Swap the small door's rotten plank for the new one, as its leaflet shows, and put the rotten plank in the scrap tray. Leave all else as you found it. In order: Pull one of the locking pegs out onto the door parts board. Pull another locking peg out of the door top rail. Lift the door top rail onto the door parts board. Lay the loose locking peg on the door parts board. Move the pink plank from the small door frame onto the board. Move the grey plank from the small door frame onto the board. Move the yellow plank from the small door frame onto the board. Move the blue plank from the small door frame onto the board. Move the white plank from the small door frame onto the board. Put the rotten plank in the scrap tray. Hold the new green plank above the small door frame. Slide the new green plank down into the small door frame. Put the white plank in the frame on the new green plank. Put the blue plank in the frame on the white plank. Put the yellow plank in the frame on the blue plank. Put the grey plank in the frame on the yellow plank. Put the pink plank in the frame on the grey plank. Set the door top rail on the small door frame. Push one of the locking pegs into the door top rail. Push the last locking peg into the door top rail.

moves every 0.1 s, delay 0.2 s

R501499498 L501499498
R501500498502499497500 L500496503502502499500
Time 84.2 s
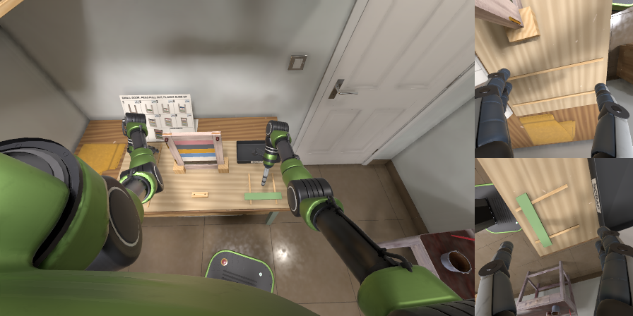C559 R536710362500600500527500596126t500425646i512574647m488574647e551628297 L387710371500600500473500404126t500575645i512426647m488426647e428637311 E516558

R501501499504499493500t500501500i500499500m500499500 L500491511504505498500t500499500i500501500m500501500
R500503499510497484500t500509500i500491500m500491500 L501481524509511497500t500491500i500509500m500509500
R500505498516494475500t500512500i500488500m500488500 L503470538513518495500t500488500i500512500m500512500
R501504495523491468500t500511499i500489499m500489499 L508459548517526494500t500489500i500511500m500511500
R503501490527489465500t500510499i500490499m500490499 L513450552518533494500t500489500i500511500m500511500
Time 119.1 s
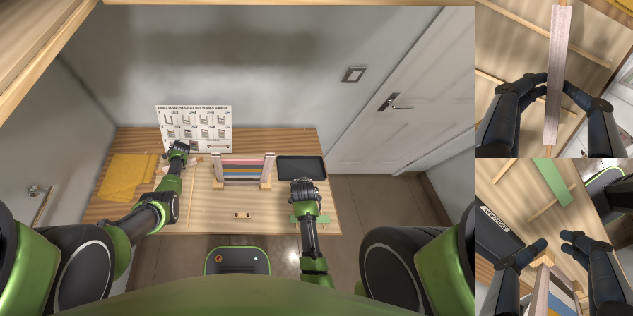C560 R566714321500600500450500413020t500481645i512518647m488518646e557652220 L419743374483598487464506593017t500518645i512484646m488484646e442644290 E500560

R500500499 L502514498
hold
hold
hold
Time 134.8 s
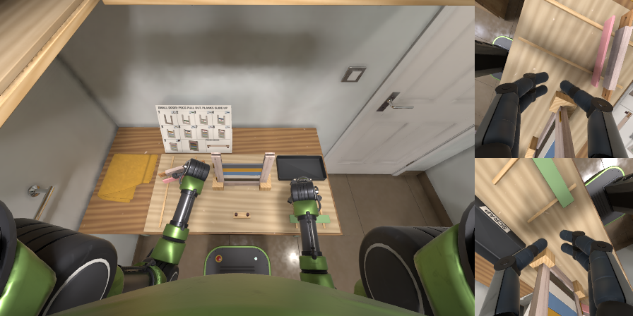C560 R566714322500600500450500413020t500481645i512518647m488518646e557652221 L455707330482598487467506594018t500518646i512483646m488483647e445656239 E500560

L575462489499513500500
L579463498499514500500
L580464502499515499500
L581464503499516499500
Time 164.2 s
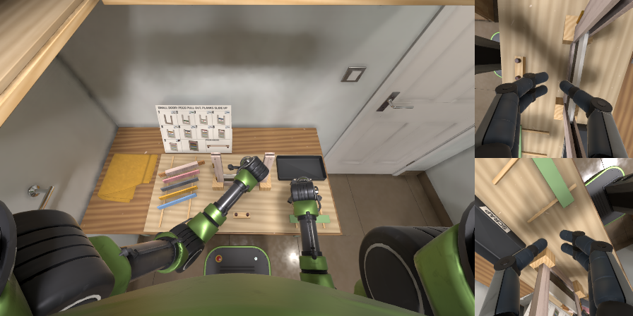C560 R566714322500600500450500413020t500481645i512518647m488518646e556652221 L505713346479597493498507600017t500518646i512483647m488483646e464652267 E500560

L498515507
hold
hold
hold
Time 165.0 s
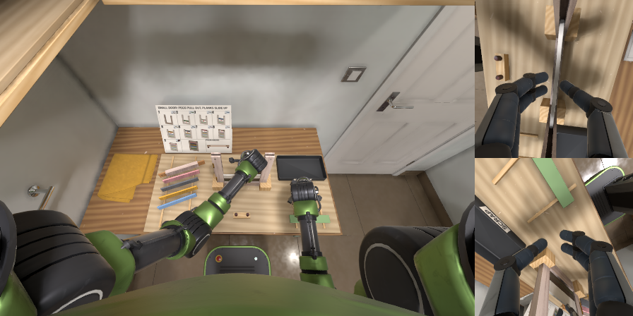C560 R566714322500600500450500413020t500481645i512518647m488518646e557652220 L505719353479598493498507600017t500518646i512483647m488483646e466650271 E500560

L503516501
L504522502
L503522502
L502518502t500496500i500504500m500503500
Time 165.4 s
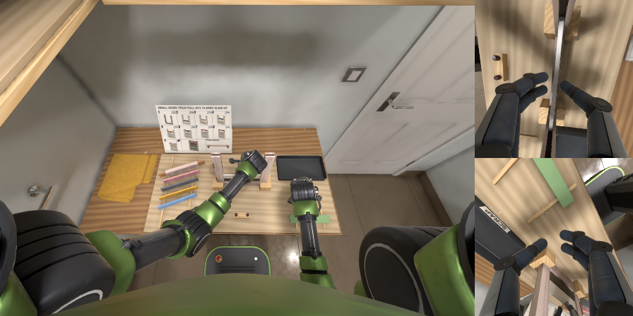C560 R566714322500600500450500413020t500481645i512518647m488518646e557652220 L506722354479598493498507600017t500518646i512483647m488483646e467649272 E500560

L500512501t500495500i500505500m500504500
L500507500t500495500i500505500
L499503500500500499500t500496500i500504500m500504500
Lt500498499i500502499m500501500
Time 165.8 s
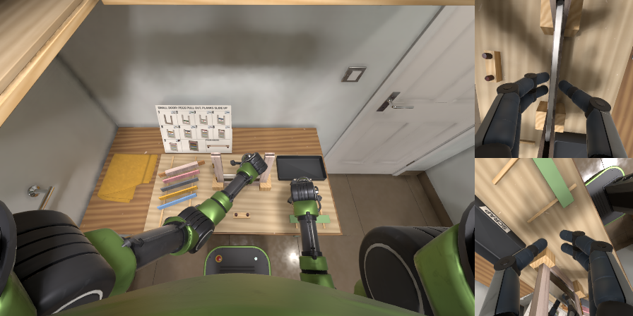C560 R566714322500600500450500413020t500481645i512518647m488518646e556652220 L506727354479598493498507600011t500514646i512487647m488486646e468648274 E500560

Lt500493496i500506497m500505498
Lt500489494i500509496m500508497
Lt500488494i500511496m500509496
L500498499t500485493i500514494m500512495
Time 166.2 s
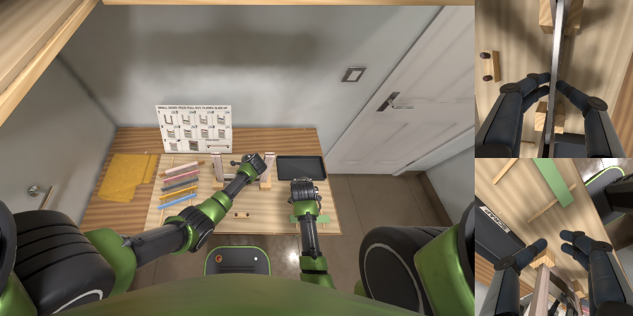C560 R566714322500600500450500413020t500481645i512518647m488518646e557652220 L506728355480598493498507600004t500510644i512489646m488489646e468648274 E500560

L500492499t500484492i500515493m500513494
L499484500t500484492i500516493m500513494
L499469500
L498455500i500515493
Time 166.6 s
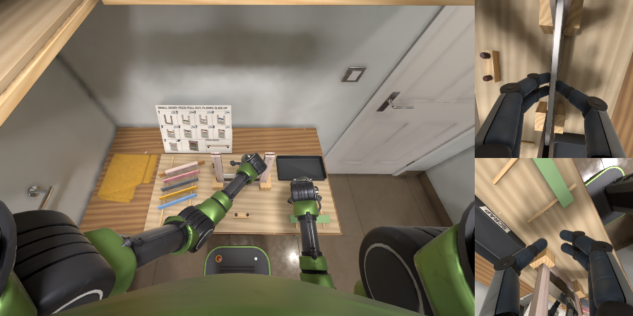C560 R566714322500600500450500413020t500481645i512518647m488518646e557652220 L506727355480598493498507600002t500509643i512489646m488489645e468649274 E500560

L499441499
L500432498
L500425499
L499422499
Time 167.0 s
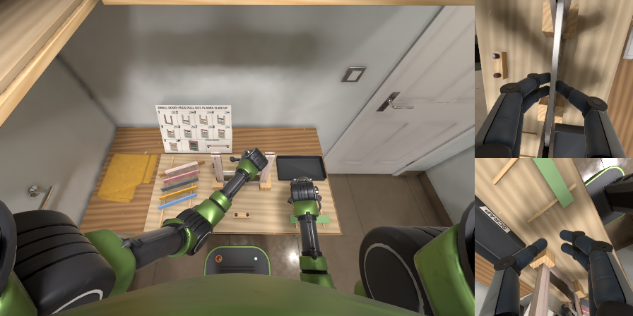C560 R566714322500600500450500413020t500481645i512518647m488518646e557652220 L506714355480598493498507600002t500509643i512489646m488489645e466650272 E500560

L499420500
L499419500
L499418500
L499419500
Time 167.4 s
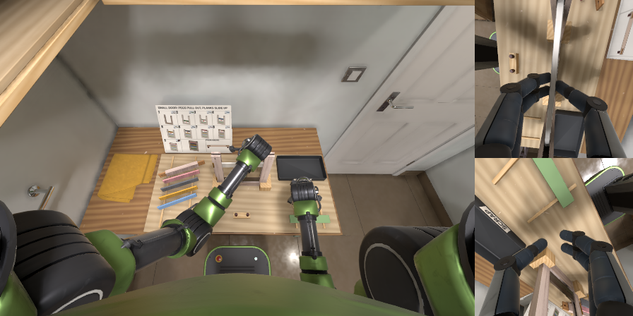C560 R566714322500600500450500413020t500481645i512518647m488518646e557652220 L506691355480598493498506600002t500509643i512489646m488489645e467649273 E500560

L497425499
L493434497500499501500
L480448491500496501500
L465462484499493500500
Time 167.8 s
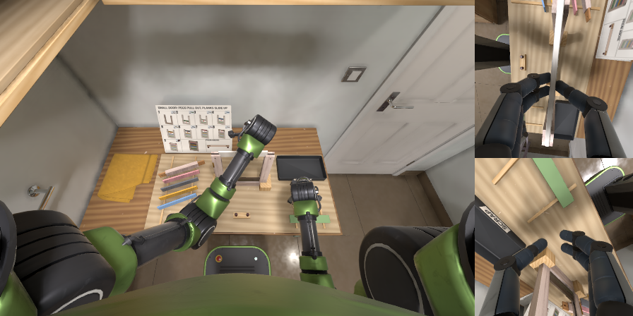C560 R566714322500600500450500413020t500481645i512518647m488518646e556652220 L506665355480598493498506600002t500509643i512489646m488489645e471646278 E500560

L445477475499490500500
L431488469499487500500
L421497465499485501500
L418502465500484501500
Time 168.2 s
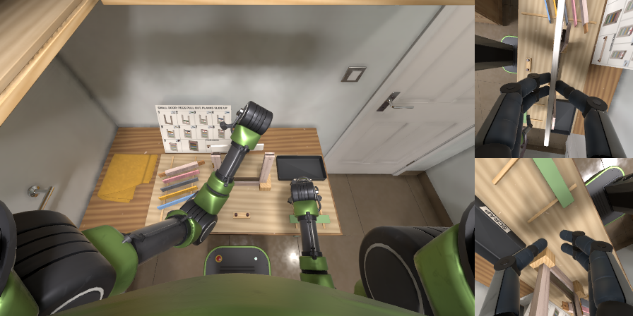C560 R566714321500600500450500413020t500481645i512518647m488518646e556652220 L496656351481598492491507599002t500509643i512489646m488489645e466648276 E500560

L416505466500483501500
L416507466500483501500
L415509466499483501500
L415513466499484501500
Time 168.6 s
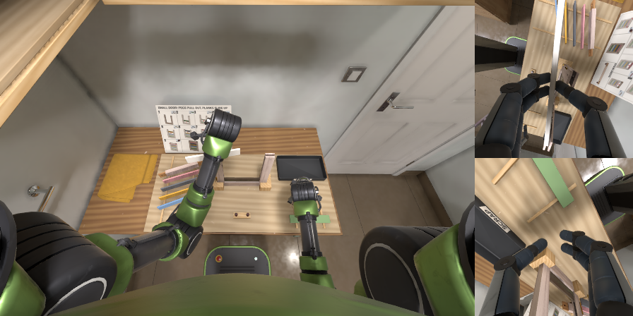C560 R566714322500600500450500413020t500481645i512518647m488518646e557652220 L472656340482598489475507597002t500509643i512489646m488489645e456653266 E500560

L418523468499485500500
L426536471500488500500
L441554475500492501500
L456569478
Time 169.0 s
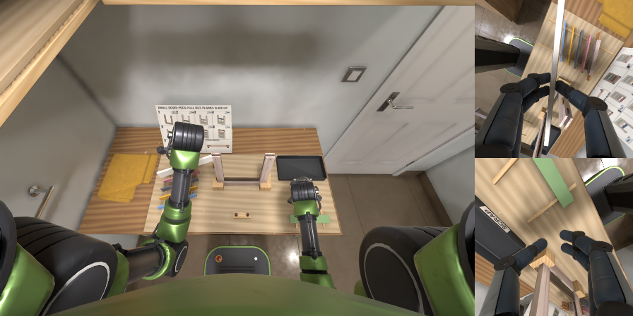C560 R566714322500600500450500413020t500481645i512518647m488518646e557652220 L444662329485598485458508590002t500509643i512489646m488489645e448656252 E500560

L470581480
L478587481
L482588483501502500500
L484587485501503500500
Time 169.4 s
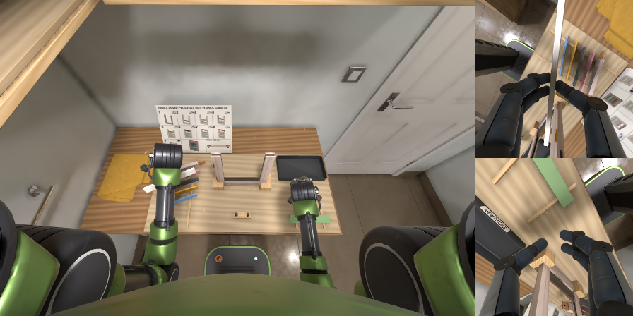C560 R566714322500600500450500413020t500481645i512518647m488518646e557652221 L432684323485598484454508589002t500509643i512489646m488489645e446655235 E500560

L485586486501503500500
L485586487501503500500
L486587485501503500500
L486587484501503500500t500485493i500516493m500514494
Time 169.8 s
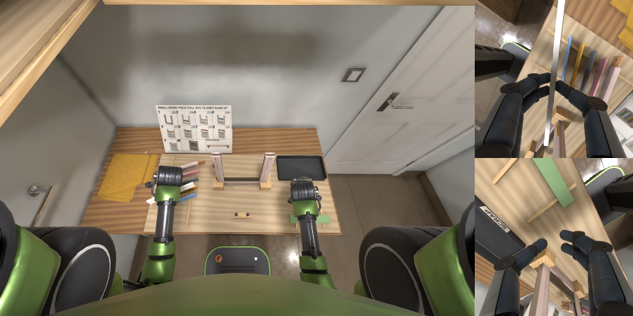C560 R566714322500600500450500413020t500481645i512518647m488518646e557652221 L428707320485598484457508590002t500509643i512489646m488489645e447654226 E500560

L487580484
L488571486501502500500
L492556490
L495543493
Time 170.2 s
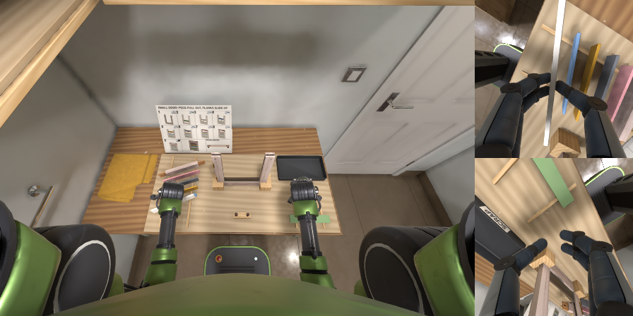C560 R566714322500600500450500413020t500481645i512518647m488518646e557652221 L423735315484598485459508591002t500509643i512490646m488489645e449654226 E500560

L498531496
L499523499
L500515500t500486493i500515493m500513494
hold
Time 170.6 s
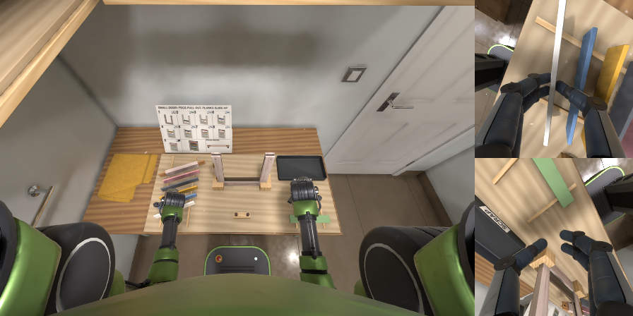C560 R566714322500600500450500413020t500481645i512518647m488518646e557652221 L422746314484598485460507591002t500509643i512490646m488489645e449654228 E500560

L500503499
hold
hold
R495500500500498500500i500499500 L500499499t500489495i500511495m500510496
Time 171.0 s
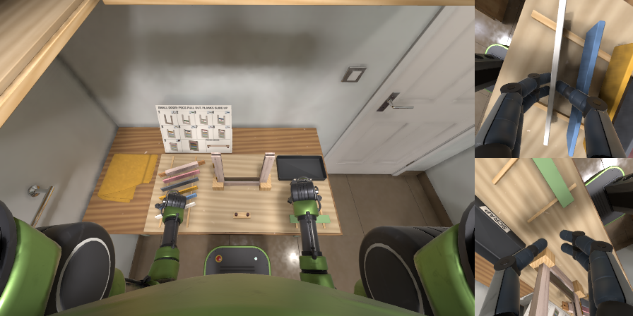C560 R566714322500600500450500413020t500481645i512518647m488518646e557652221 L422749314484598486460507591002t500509643i512490646m488489645e449655229 E500560

R487501501499496499500t500503499i500497499m500498499 Lt500496499i500504499m500503499
R472503503499492498500t500499500i500499500m500501500 Lt500501500i500499500m500499500
R456506505498489496500t500503499i500497499m500498499 L500498499t500502500i500498500m500498500
R439510508497485495500t500506498i500495498m500495499 L500495499t500503500i500497500m500497500
R426513510496482494500t500509497i500493498m500493498 L500489500
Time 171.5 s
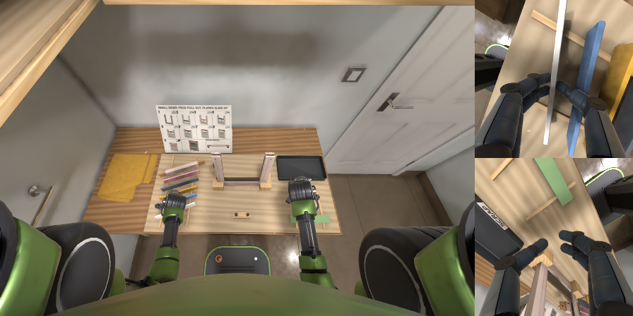C560 R559715323502600499456500410018t500482645i512516646m488517646e560653222 L422748314484598486460507591006t500511644i512488646m488487646e449655229 E500560

R417514512495479493500t500498501i500503501m500501501 L500479500
R413513513495478493500 L500470500t500503500i500498500m500499500
R411512514495477493500 L501463500t500504501i500498500m500498500
R412511516495478493500 L501461501t500504501i500498500m500498501
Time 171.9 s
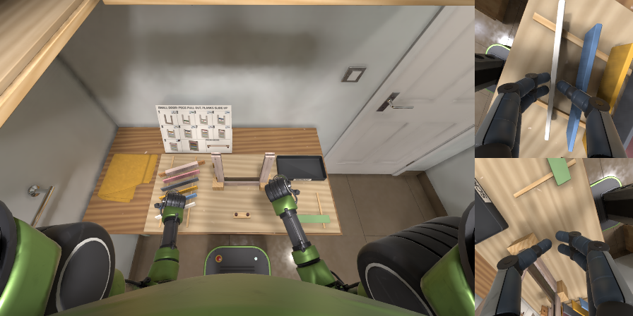C560 R540718325509600496472499404011t500486644i512513646m488514645e563655234 L421745314484598486460507591010t500513644i512486646m488485646e449654227 E500560

R422509524495480494500 L500466500
R435506534496484495500 L500475499
R456503549497489497500 L500485499i500499500
R474503560499493499500
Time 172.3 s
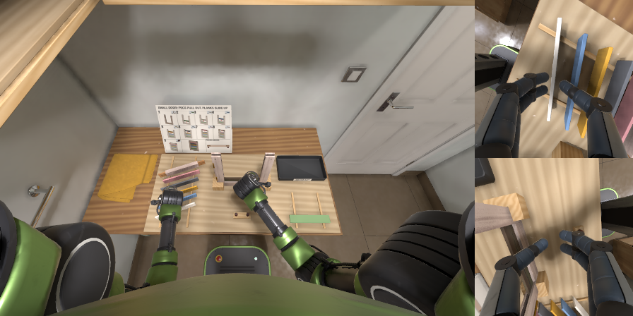C560 R512722332519598494496494400017t500482645i512517647m488517646e554656251 L422733314484598486460507591016t500517645i512484646m488483647e450653224 E500560

R490506559
R498511550
R502516533
R503518517
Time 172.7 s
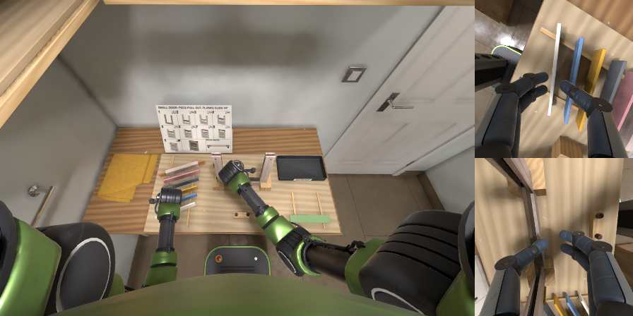C560 R506724347521598493501493400017t500482645i512517647m488517646e544653266 L422731314484598486460507591017t500517645i512483646m488483647e450653223 E500560

R502514506
hold
hold
hold
